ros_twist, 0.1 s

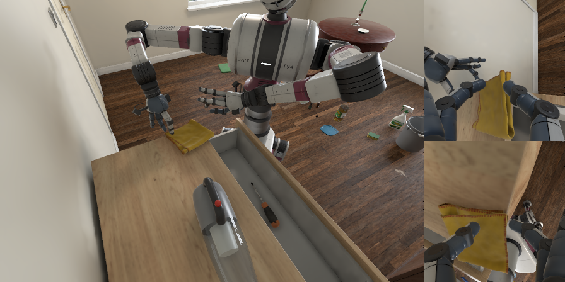R 406 -328 218, 20 34 -92, -46 -79 -39, 42, tips 0 -31 145, 23 98 133, 0 29 146, -23 102 129. L 272 -185 262, 8 -90 -42, -41 36 -84, 25, tips 0 22 145, 23 -101 131, 0 -20 147, -23 -101 131. Camera 962 45 826, -65 -21 -73, -31 95 0

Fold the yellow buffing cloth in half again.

right_twist: {linear: {x: -0.004, y: -0.006, z: 0.012}, angular: {x: 0.00, y: 0.00, z: 0.00}}
right_gripper: {position: 0.042}
right_thumb: {thumb_x: 0.000, thumb_y: 0.000, thumb_z: 0.000}
right_index: {index_x: 0.000, index_y: 0.000, index_z: 0.000}
right_middle: {middle_x: 0.000, middle_y: 0.000, middle_z: 0.000}
right_ring: {ring_x: 0.000, ring_y: 0.000, ring_z: 0.000}
left_twist: {linear: {x: 0.000, y: 0.000, z: 0.000}, angular: {x: 0.00, y: 0.00, z: 0.00}}
left_gripper: {position: 0.025}
left_thumb: {thumb_x: 0.000, thumb_y: 0.000, thumb_z: 0.000}
left_index: {index_x: 0.000, index_y: 0.000, index_z: 0.000}
left_middle: {middle_x: 0.000, middle_y: 0.000, middle_z: 0.000}
left_ring: {ring_x: 0.000, ring_y: 0.000, ring_z: 0.000}
